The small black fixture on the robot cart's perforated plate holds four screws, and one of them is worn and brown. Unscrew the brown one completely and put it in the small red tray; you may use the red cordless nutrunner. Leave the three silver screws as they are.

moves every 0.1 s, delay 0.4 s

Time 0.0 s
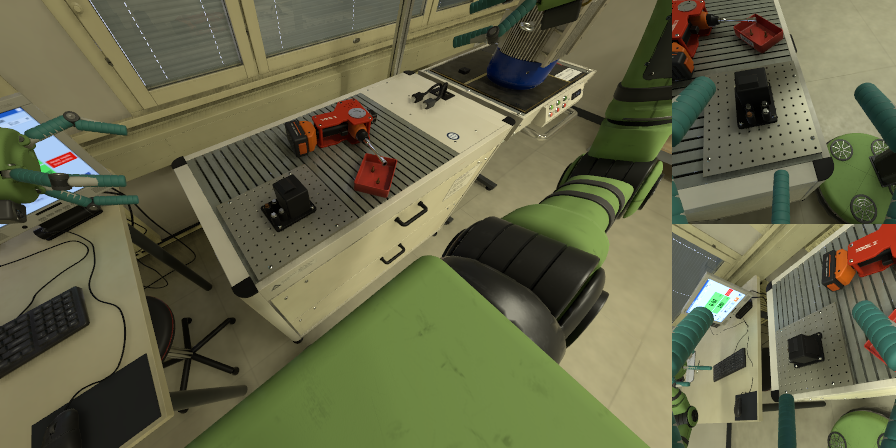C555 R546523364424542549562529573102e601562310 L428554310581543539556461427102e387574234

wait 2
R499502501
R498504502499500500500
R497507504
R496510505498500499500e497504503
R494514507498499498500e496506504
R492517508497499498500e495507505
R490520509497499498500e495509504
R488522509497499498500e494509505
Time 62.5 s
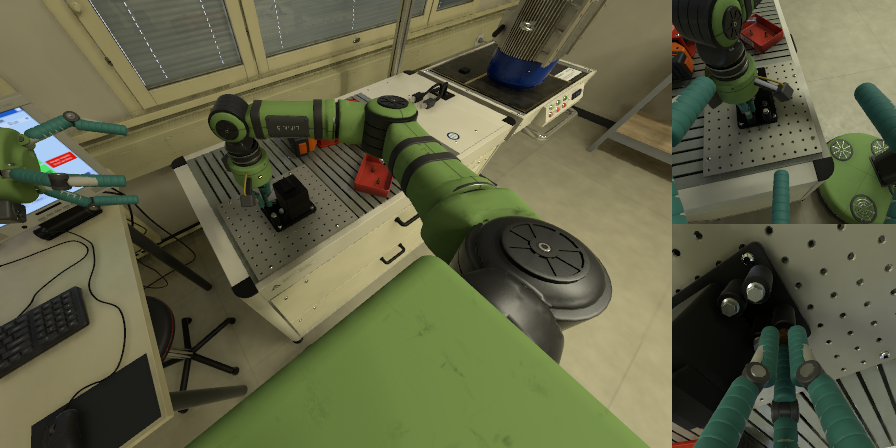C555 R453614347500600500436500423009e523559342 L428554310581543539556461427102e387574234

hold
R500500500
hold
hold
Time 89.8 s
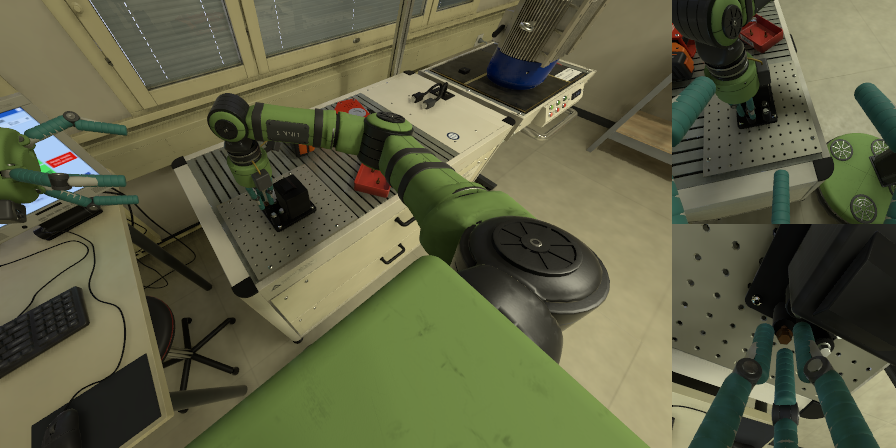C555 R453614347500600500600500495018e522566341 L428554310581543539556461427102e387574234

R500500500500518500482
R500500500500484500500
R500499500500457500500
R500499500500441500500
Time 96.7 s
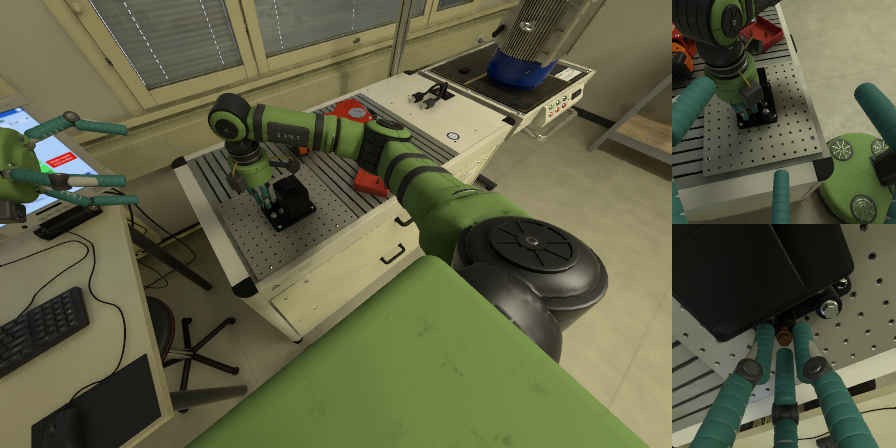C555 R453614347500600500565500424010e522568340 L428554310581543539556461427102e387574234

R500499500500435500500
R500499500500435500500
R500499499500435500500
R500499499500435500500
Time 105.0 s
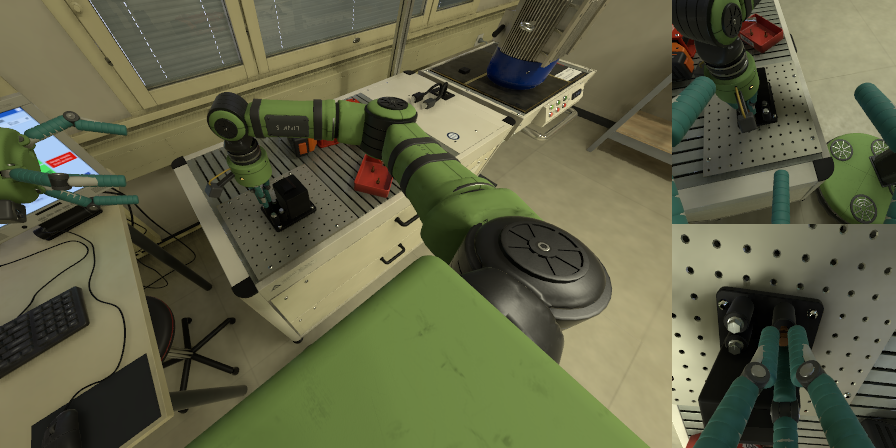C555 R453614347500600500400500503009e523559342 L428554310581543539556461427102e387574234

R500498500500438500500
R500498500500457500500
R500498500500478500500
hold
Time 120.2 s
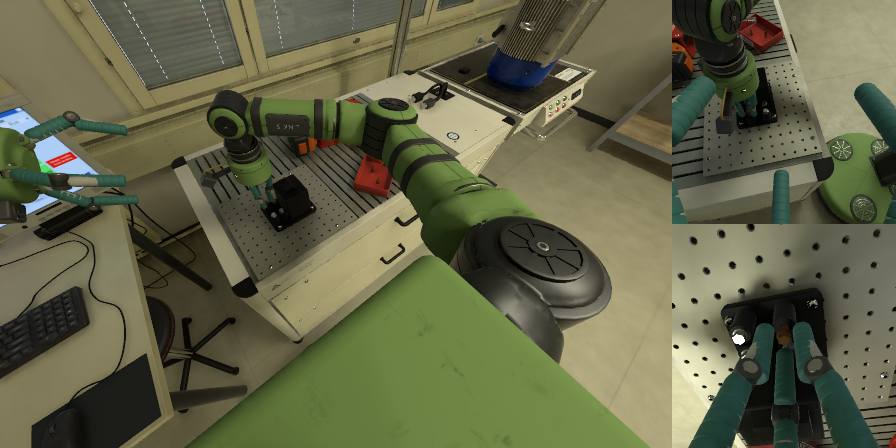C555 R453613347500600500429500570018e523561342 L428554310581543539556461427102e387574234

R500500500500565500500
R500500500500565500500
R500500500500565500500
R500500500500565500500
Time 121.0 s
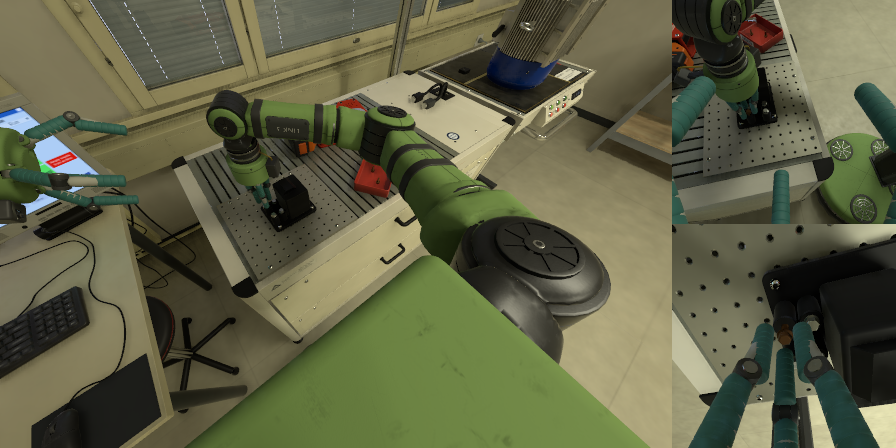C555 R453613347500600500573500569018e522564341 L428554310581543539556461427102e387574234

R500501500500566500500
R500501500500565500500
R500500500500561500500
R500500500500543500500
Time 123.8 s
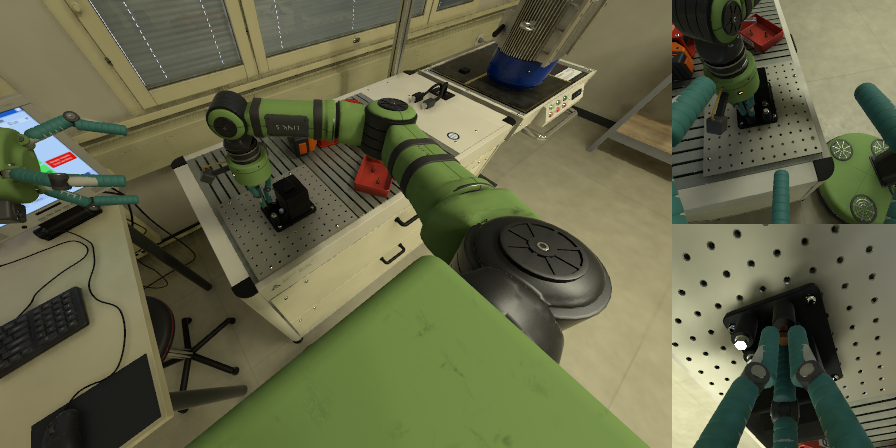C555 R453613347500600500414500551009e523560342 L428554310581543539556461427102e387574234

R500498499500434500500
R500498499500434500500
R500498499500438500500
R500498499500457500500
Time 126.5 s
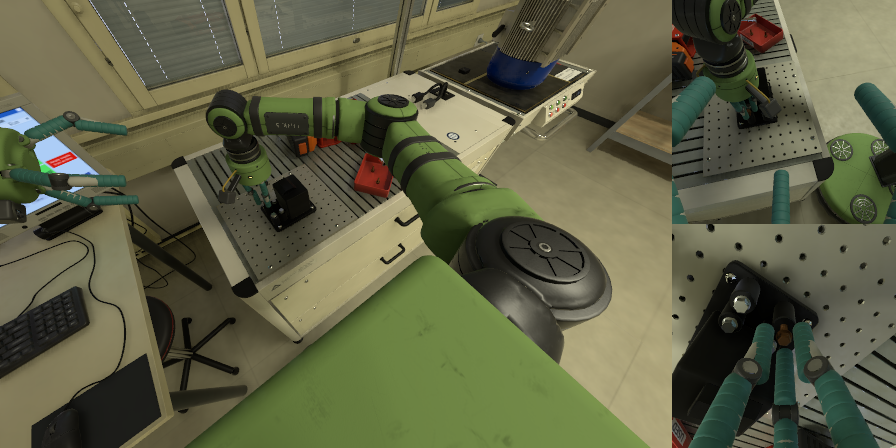C555 R453612347500600500400500497018e522559342 L428554310581543539556461427102e387574234

R500500500500565500500
R500501500500565500500
R500500500500565500500
R500501500500566500500
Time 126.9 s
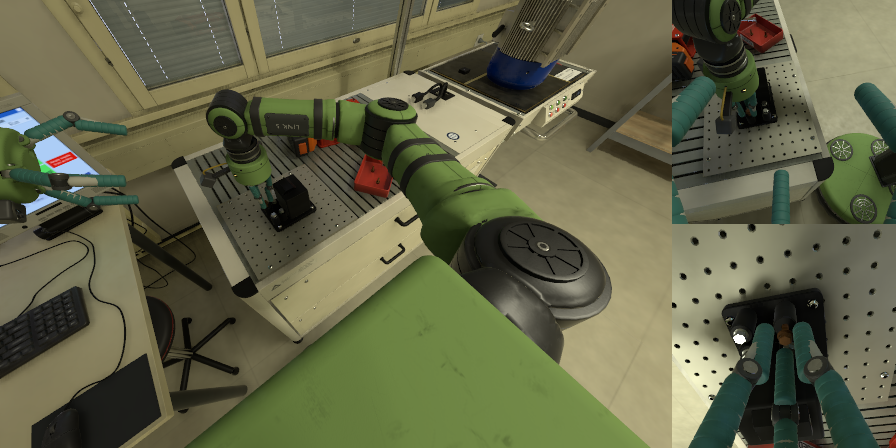C555 R453612347500600500428500570018e522560342 L428554310581543539556461427102e387574234

R500501500500566500500
R500501500500565500500
R500500500500565500500
R500500500500565499500
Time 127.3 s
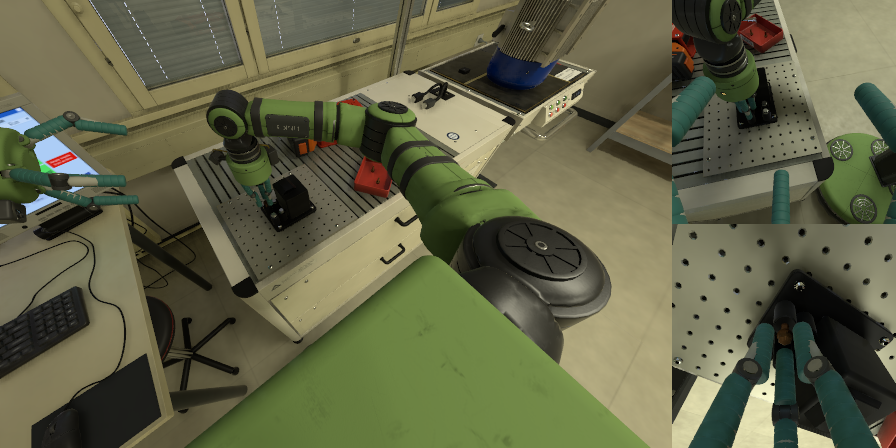C555 R453612347500600500501500600018e523562342 L428554310581543539556461427102e387574234

R500500500500565499500
R500500500500565500500
R500500500500565500500
R500500500500565500500
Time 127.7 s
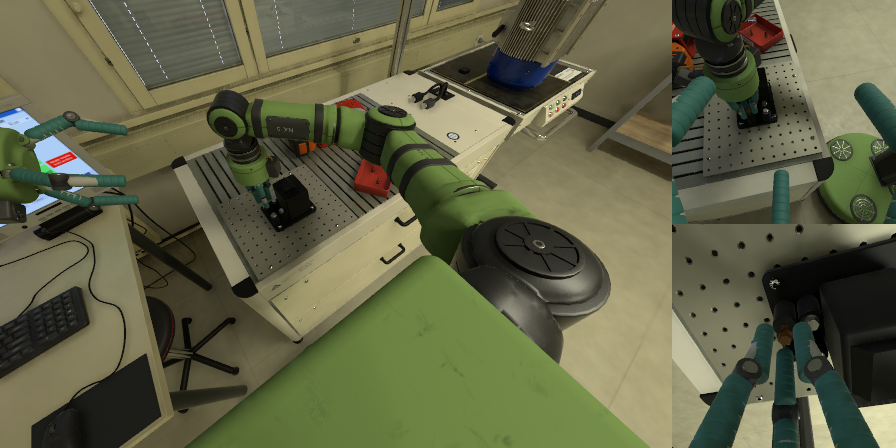C555 R453613347500600500573500568018e522564341 L428554310581543539556461427102e387574234

R500500500500565500500
R500501500500565500500
R500500500500561500500
R500500500500543500500
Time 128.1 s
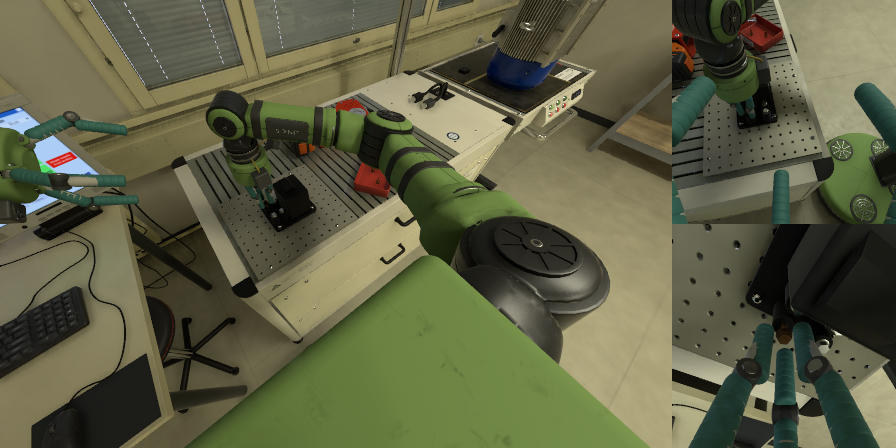C555 R453613347500600500600500495018e522565341 L428554310581543539556461427102e387574234

R500500500500518500482
R499500500500484500500
R499500500500457500500
R499500499500441500500
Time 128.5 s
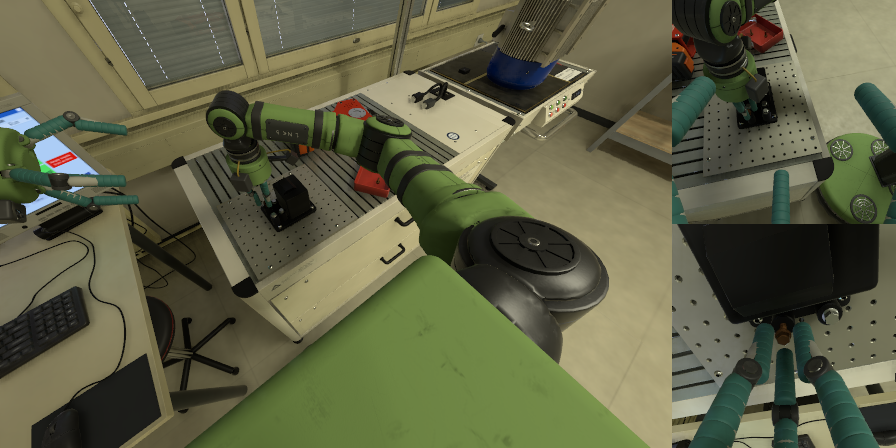C555 R453613347500600500568500427018e521567340 L428554310581543539556461427102e387574234

R500500499500436500500
R499499499500435500500
R499499499500435500500
R499499499500435500500
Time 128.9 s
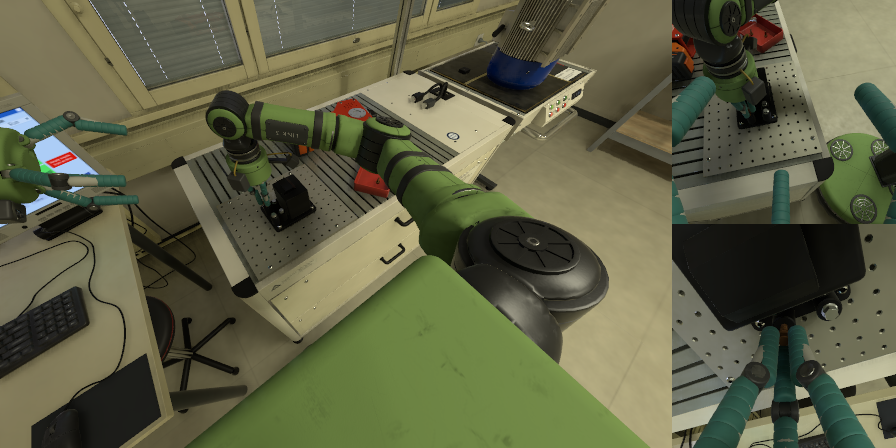C555 R453613347500600500582500443009e521566340 L428554310581543539556461427102e387574234

R499499499500435500500
R499499499500435500500
R499499499500435500500
R499499499500434500500
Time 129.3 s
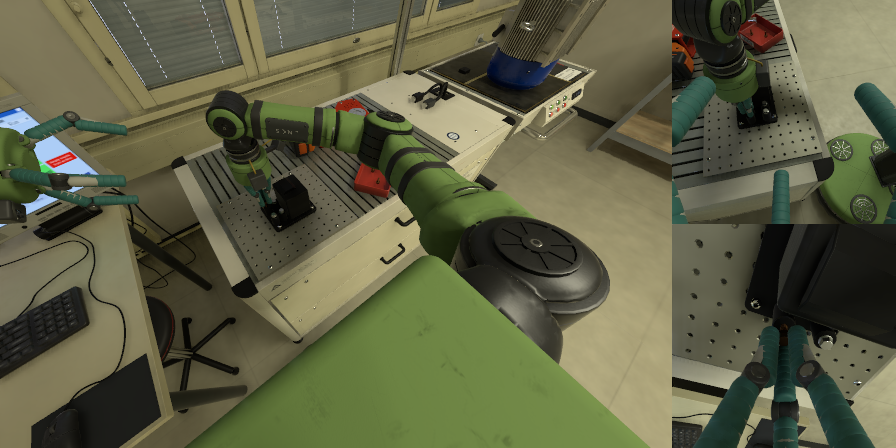C555 R453613347500600500598500519009e522564341 L428554310581543539556461427102e387574234

R499499500500434500500
R499499500499435500500
R499498500500435500500
R499498500500435500500
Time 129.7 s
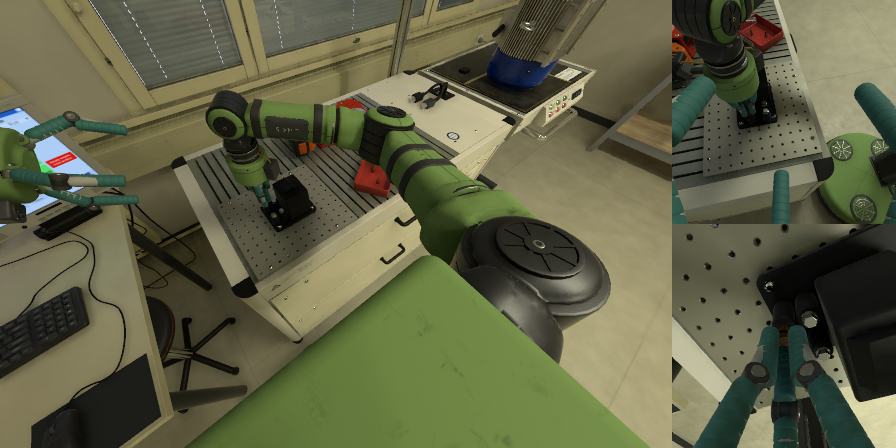C555 R453613347500600500554500584009e522562341 L428554310581543539556461427102e387574234

R499498500500435500500
R500498500500435500500
R500498499500435501500
R500498499500434501500
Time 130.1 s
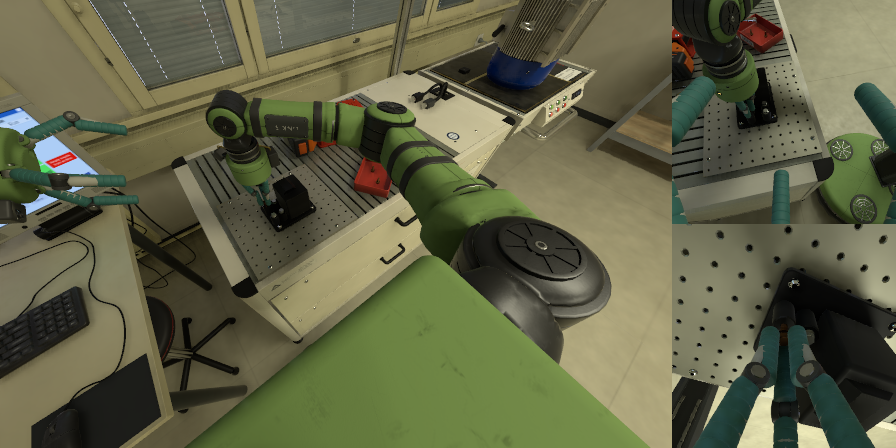C555 R453613347500600500477500597009e522561342 L428554310581543539556461427102e387574234

R500498499500435500500
R500498499500435500500
R500498499500435500500
R500497499500435500500
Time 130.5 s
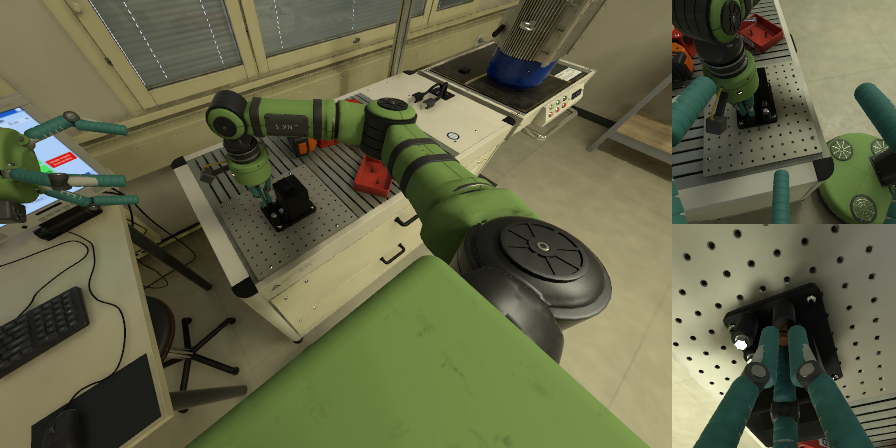C555 R453613347500600500414500551009e523559342 L428554310581543539556461427102e387574234

R500497500500435500500
R500497500500435500500
R500497500500438500500
R500497500500457500500
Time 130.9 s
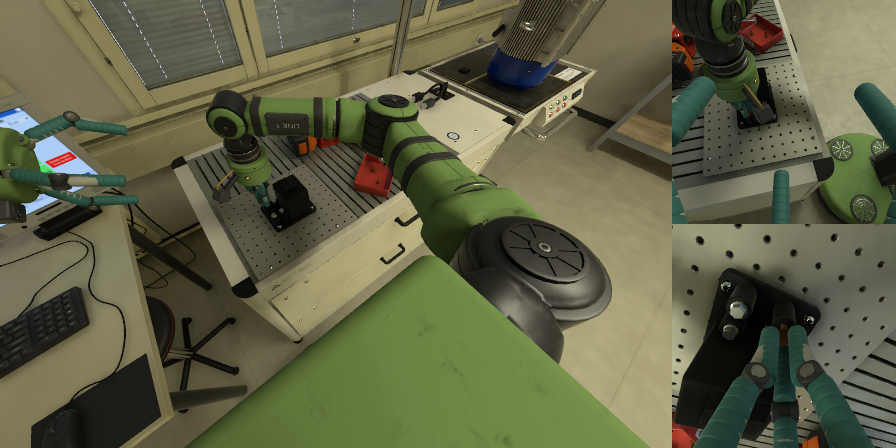C555 R453613347500600500404500473009e523558342 L428554310581543539556461427102e387574234

R500497500500478500500
hold
hold
hold
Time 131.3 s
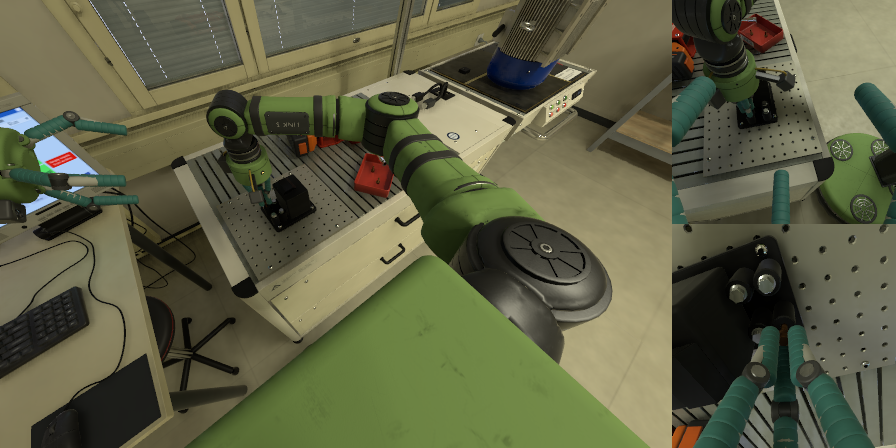C555 R453613347500600500450500413009e523557342 L428554310581543539556461427102e387574234

R500500499
hold
hold
hold
R500498499500522500514
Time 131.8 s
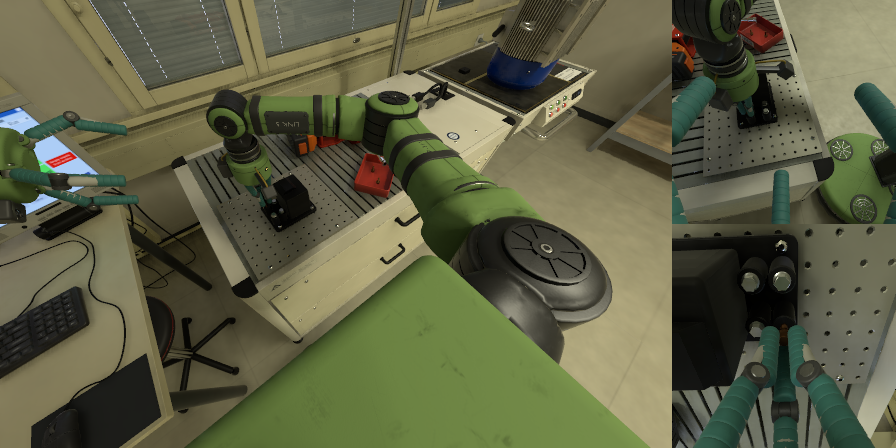C555 R453613347500600500460500408009e523557342 L428554310581543539556461427102e387574234

R500497499500545500509
R500498500500561500500
R500500500500564500500
R501501500500565500500
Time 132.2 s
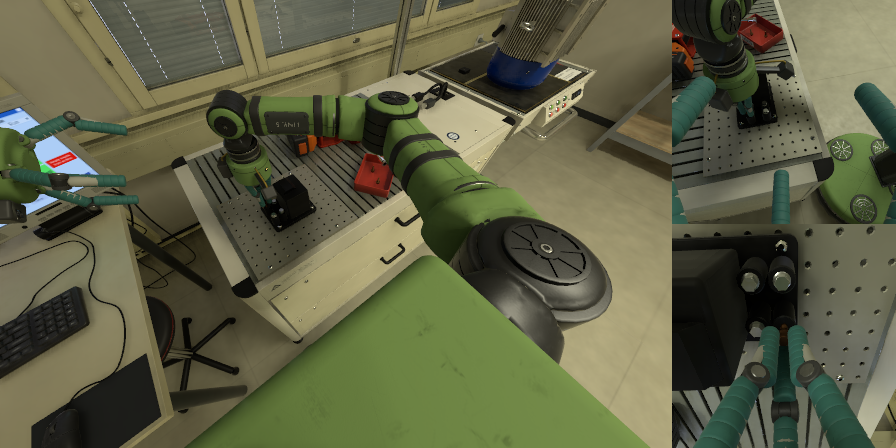C555 R453612347500600500454500411013e523557342 L428554310581543539556461427102e387574234

R501500500500565500500
R500500500500565500500
R500500501500565500500
R499501500500565500500
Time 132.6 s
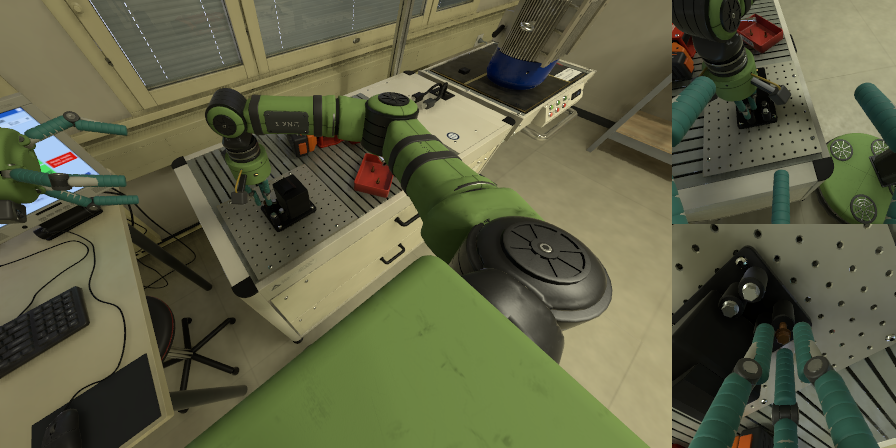C555 R453612347500600500405500467018e523558342 L428554310581543539556461427102e387574234

R499501500500565500500
R499501500500565500500
R500500500500565500500
R501500500500565500500
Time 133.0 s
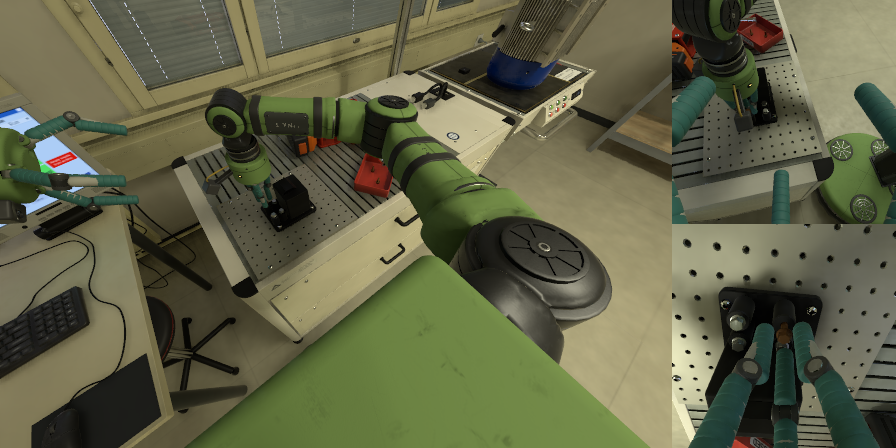C555 R453612347500600500411500546018e522559342 L428554310581543539556461427102e387574234

R501500500500565500500
R500501500500565500500
R500501500500565500500
R500501499500565500500
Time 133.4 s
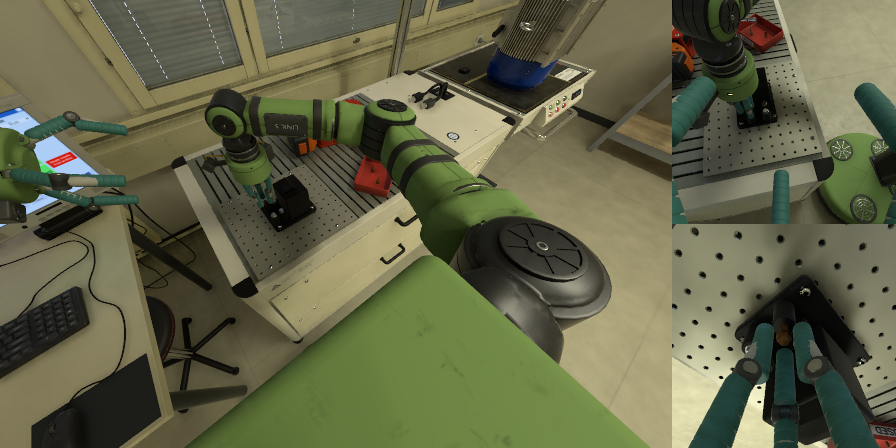C555 R453612347500600500471500596018e522561342 L428554310581543539556461427102e387574234

R501500499500565500500
R501500500500565500500
R501500500500565500500
R500500500500565500500
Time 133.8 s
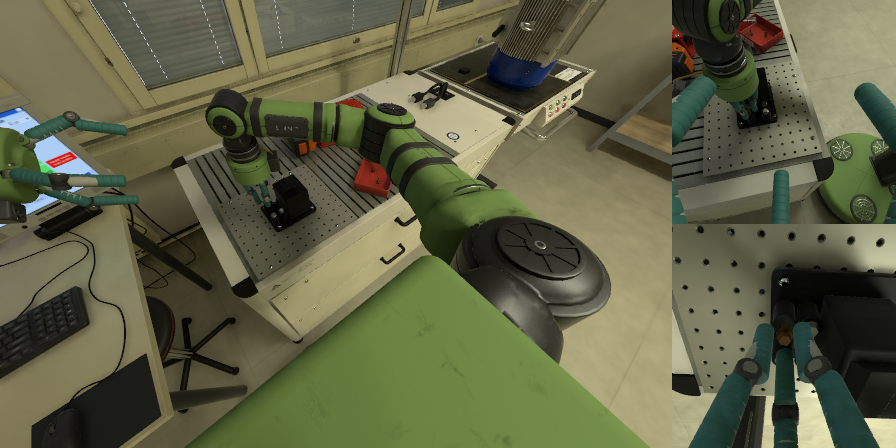C555 R453612347500600500549500587018e522562341 L428554310581543539556461427102e387574234

R500501500500565500500
R500501500500565500500
R500500500500565500500
R499500500500565500500
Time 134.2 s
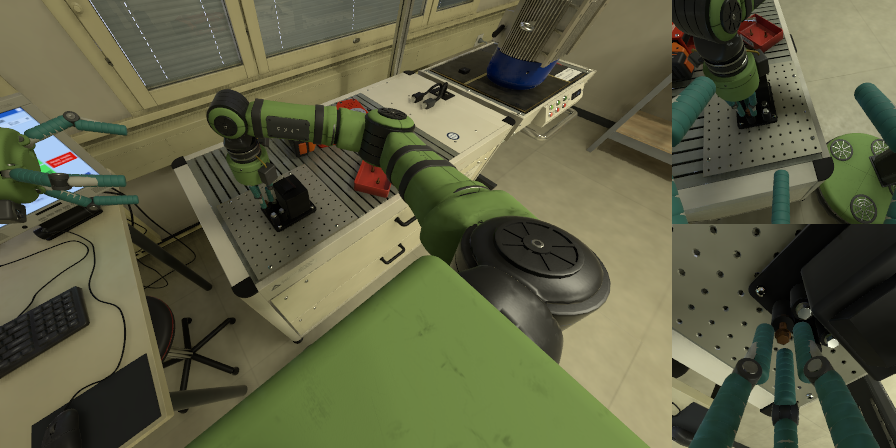C555 R453612347500600500597500525018e522564341 L428554310581543539556461427102e387574234

R499500500500562500500
R500500500500543500500
R500500500500518500482
R500500500500484500500
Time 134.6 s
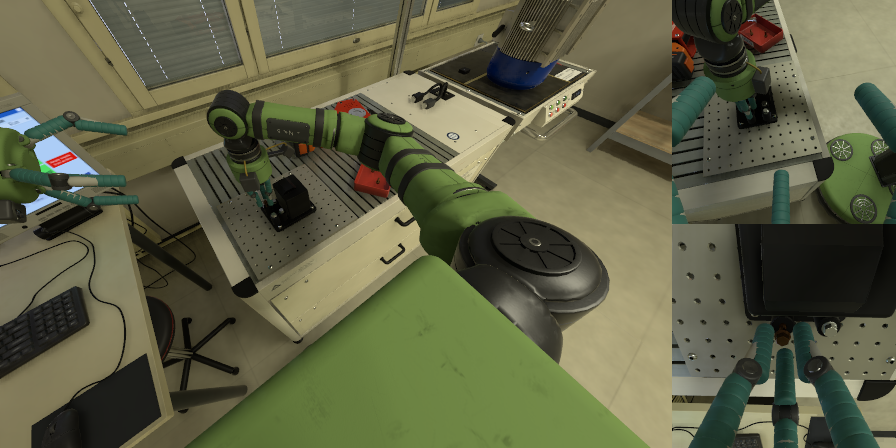C555 R453612347500600500585500448018e522566341 L428554310581543539556461427102e387574234

R500500501500458500500
R500500500500441500500
R500500500500436500500
R500500499500435500500
